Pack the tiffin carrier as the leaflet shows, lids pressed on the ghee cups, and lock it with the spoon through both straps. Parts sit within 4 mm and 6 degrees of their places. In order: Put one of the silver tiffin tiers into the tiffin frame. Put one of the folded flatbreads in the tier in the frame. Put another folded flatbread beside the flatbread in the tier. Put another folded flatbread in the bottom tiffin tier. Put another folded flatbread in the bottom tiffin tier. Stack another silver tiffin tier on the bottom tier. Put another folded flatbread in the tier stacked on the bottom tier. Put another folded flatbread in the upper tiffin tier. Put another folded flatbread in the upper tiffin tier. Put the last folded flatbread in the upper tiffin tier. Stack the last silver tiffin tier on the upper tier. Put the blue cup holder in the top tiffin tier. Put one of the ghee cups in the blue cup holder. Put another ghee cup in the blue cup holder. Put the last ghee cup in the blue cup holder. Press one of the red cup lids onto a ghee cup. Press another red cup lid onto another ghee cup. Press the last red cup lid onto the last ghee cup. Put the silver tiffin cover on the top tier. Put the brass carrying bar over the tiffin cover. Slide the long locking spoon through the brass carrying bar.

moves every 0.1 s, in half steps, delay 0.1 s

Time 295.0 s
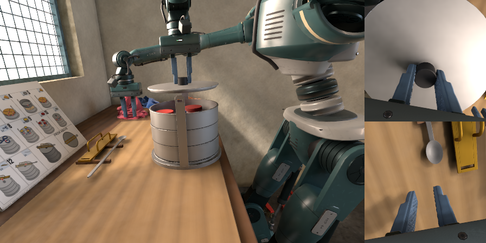C516 R449551457501600500400501506026e514486493 L504518411500600500400500506028e510452337

L496552502
L496540502
L498528500e496510506
L500518500e498504504
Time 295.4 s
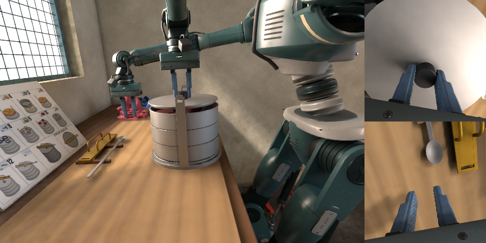C516 R449551457501600500400501506026e514486493 L503528411500600499400500506028e508458338

L500510500e500500500
L500506502
hold
hold
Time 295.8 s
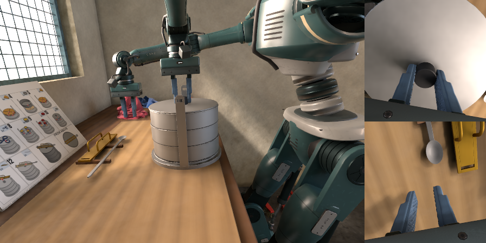C516 R449551457501600500400501506026e514486493 L503532412500600500400500506028e508459339

L500498500
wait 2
L502498500
L502500500
L502500500
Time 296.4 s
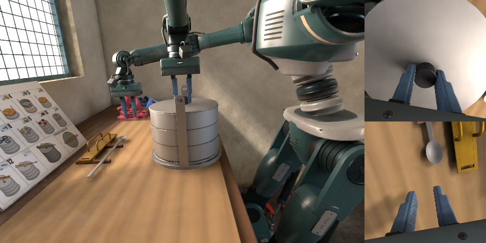C516 R449551457501600500400501506026e514486493 L503532412500600500400500506028e508459339

L502502500
hold
L502502500500500500516
hold
hold
